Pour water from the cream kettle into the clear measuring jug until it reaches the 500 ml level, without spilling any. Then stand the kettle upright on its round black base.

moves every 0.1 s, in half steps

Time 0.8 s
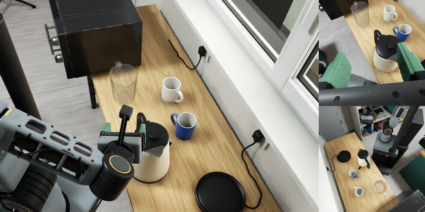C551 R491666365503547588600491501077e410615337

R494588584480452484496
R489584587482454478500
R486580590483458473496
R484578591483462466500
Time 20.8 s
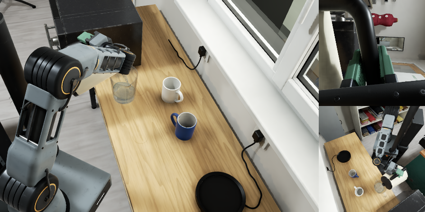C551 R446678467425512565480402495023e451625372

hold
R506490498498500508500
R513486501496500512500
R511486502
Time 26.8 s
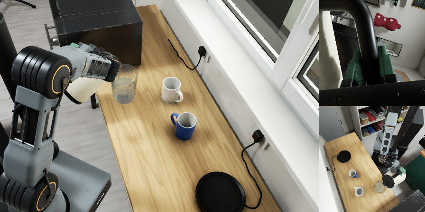C551 R437687462429523567456411485023e446622368

R527476457504500488500
R538480443508500486500
R552486429510502482500
R560494419512502478500
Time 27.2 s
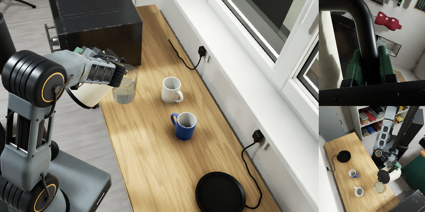C551 R445683451433528569447417482023e446617358

R565502416511504476500
R569508419511504476500
R570516420511504476500
R570520420510506475500
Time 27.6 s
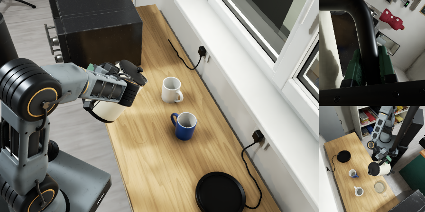C551 R460686433441534573433430478023e446615349

R570522423508508476500
R572524426510510475500
R574528430510510475500
R575530431507512474500
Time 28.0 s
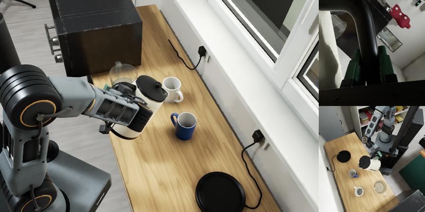C551 R475692417453538579420444479023e448614344

R577532435507514474500
R576532438506516472500
R579534441505518473500
R581534444505520473500
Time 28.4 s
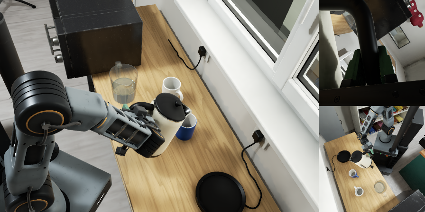C551 R492700404469542585410458488023e454616341

R583534448503522472500
R585534451501524471500
R585532456499528472500
R588530459499530472500
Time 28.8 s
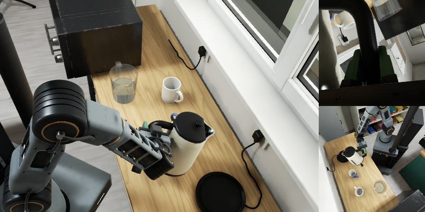C551 R510708394492544590404473505023e463619339

R593530460497530473500
R594530462496530474500
R598528464496532474500
R600524463494532475500
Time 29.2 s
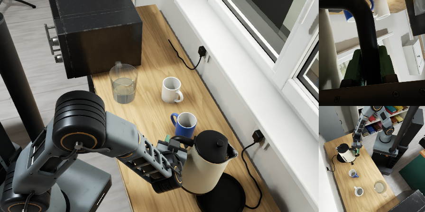C551 R530715386519544588405486527024e472624337

R590518467491526478500
R576512471493522481500
R556506476495516484500
R540502482494510487500
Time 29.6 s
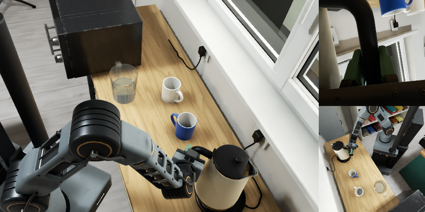C551 R546719380536544582410495543024e479628336

R523496488
hold
hold
R499494498494500490500
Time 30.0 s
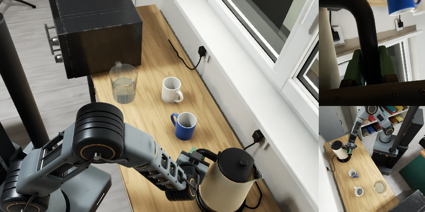C551 R549719379538545581411496545024e480629335

R500494500493500488500
R499494498494500487500
R499494498495500489500
hold
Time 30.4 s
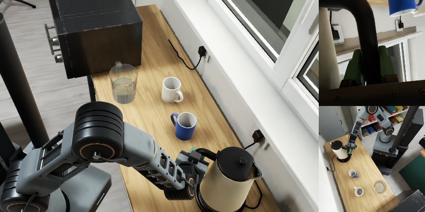C551 R549720379540545580411499545024e480629336

hold
R504500500496500490500
R507508500499500491500
R508516502502500492500
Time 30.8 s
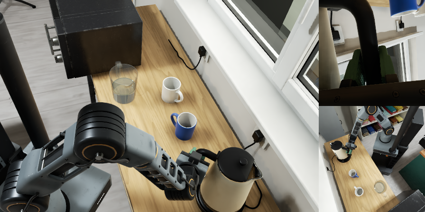C551 R550721379540544581411499545024e481630336

R504520500
R502518499
R501514497497500492500
R499510498
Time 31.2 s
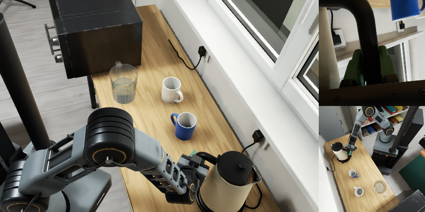C551 R551726380540542582411498545024e486634336

R499510498
R499506498495500492500
R499504498
hold
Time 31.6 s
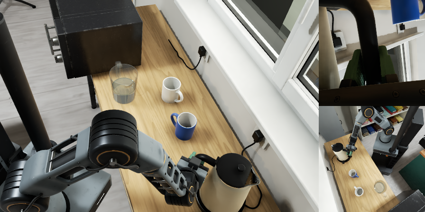C551 R551729380540542581411499545024e487635336

hold
hold
R500502500499500503526
hold
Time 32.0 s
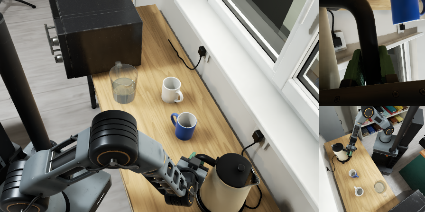C551 R551729380540541582411497545024e488636336

hold
hold
hold
hold
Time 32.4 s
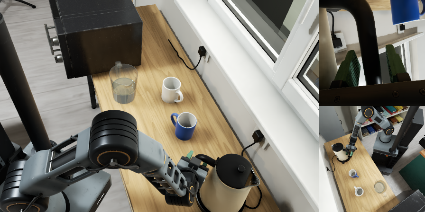C551 R551729380540542581411498545049e488636336

hold
hold
R497498495
R493496485
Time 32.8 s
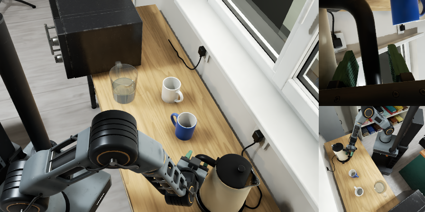C551 R551729380540542581411498545050e487635336

R486488471
R479480456
R474466443
R467452433
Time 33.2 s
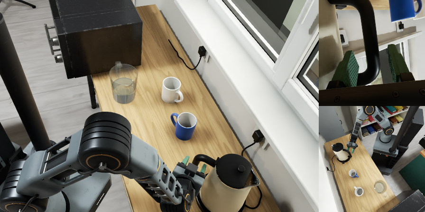C551 R547724371540542581411498545050e483631331

R466444431
R468444435
R473452446
R479464459
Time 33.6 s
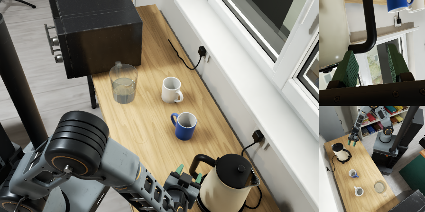C551 R540713357540542581411499545050e472623325

R488476474
hold
hold
R500500500
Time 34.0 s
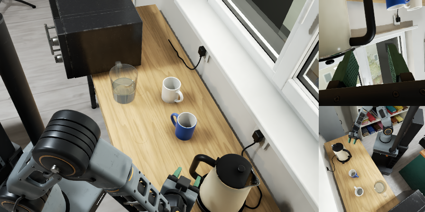C551 R538710354540542581411498545050e469622324

hold
hold
hold
hold
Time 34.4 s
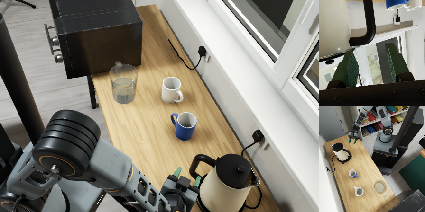C551 R538710354540542581411498545050e469622324

hold
hold
hold
hold
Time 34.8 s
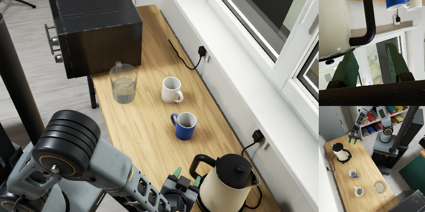C551 R538710354540542581411498545050e469622324

hold
hold
hold
hold
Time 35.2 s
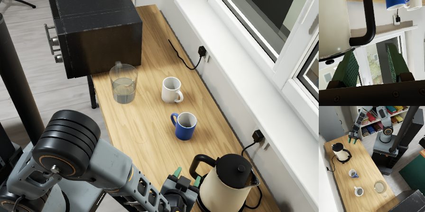C551 R538710354540542581411498545050e469622324

done
